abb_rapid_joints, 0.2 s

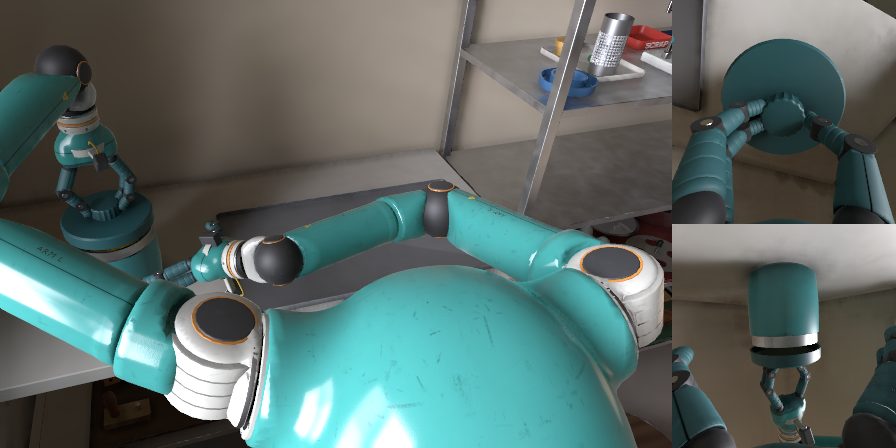R joints 106 10 -76 100 11 -63 -13, 441 318 933, 58 74 -35, -79 62 0, 126, tips 0 -101 126, 12 103 128, -12 103 128. L joints 115 91 -72 86 -76 102 136, 519 418 1002, 0 -1 -100, -39 92 -1, 37, tips 0 27 145, 12 -27 146, -12 -27 146. Torso joints 383. Base. Camera -294 200 1534, 78 -18 -60, -21 -98 2
T_ROB_R: MoveAbsJ [106.2,10.2,-76.1,100.3,11.4,-62.7,-13.2], vmax, fine, tool0;
T_ROB_R: g_MoveTo 126.1;
T_ROB_R: Set_thumb [0.0,-100.6,126.2];
T_ROB_R: Set_index [11.5,102.6,128.3];
T_ROB_R: Set_middle [-11.5,102.6,128.3];
T_ROB_L: MoveAbsJ [115.1,91.4,-72.2,86.2,-76.1,101.5,136.4], vmax, fine, tool0;
T_ROB_L: g_MoveTo 37.1;
T_ROB_L: Set_thumb [0.0,27.2,145.0];
T_ROB_L: Set_index [11.5,-27.1,146.3];
T_ROB_L: Set_middle [-11.5,-26.9,146.3];
Set_torso [382.5];
Set_base [0.0,0.0,0.0];

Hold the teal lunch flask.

T_ROB_R: Set_thumb [0.0,-101.5,125.7];
T_ROB_R: Set_index [11.5,102.4,128.1];
T_ROB_R: Set_middle [-11.5,102.4,128.1];
T_ROB_L: MoveAbsJ [114.5,91.6,-72.2,86.7,-76.1,100.7,136.5], vmax, fine, tool0;
T_ROB_L: g_MoveTo 22.2;
T_ROB_L: Set_thumb [0.0,-3.7,131.9];
T_ROB_L: Set_index [11.5,-2.1,137.4];
T_ROB_L: Set_middle [-11.5,-1.9,137.3];
Set_base [0.0,-0.1,0.0];
